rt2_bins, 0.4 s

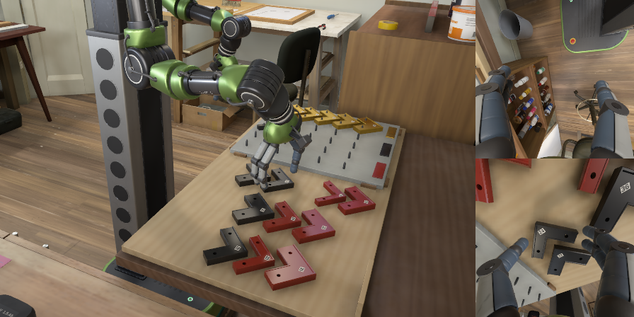R 474 -267 942, 0 0 -100, -46 -89 0, 84, tips 0 -51 146, 12 50 147, -12 50 147. L 136 202 918, 26 -10 -96, -94 22 -27, 126, tips 0 75 145, 12 -74 147, -12 -74 147. Base. Camera 713 -1052 1420, -35 81 -48, 91 41 3

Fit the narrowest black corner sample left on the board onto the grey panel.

0 128 129 118 128 128 126 83 128 128 128 128 128 128 128 128 128 128 128 128 128 128 128 0 128 128 128 128 128 128 128 128 128 128 128 128
